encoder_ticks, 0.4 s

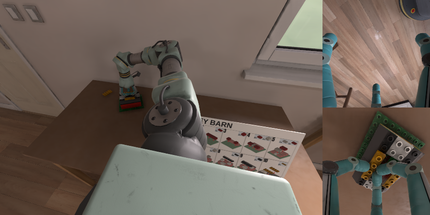R joints 65 82 -86 72 -112 78 33, 380 -666 830, 5 -6 -100, -42 90 -8, 10, tips 0 -22 133, 7 5 133, -7 5 133. L joints 110 39 66 113 -70 -115 -27, 51 606 1086, 0 0 -100, 0 -100 0, 142, tips 0 82 147, 71 -41 147, -71 -41 147. Torso joints 368. Base. Head -78 47. Camera 41 -78 1402, 14 -66 -73, -98 -21 0
2793,2983,1073,2870,772,2938,2426,10,0,-22,133,7,5,133,-7,5,133,3297,2488,2803,3334,1248,740,1735,142,0,82,147,71,-41,147,-71,-41,147,368,0,0,2048,1163,2585

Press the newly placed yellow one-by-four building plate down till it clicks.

2844,2961,1083,2794,757,3068,2311,34,0,-30,133,22,13,133,-22,13,133,3297,2488,2803,3334,1248,740,1735,142,0,82,147,71,-41,147,-71,-41,147,368,0,0,2048,1163,2585
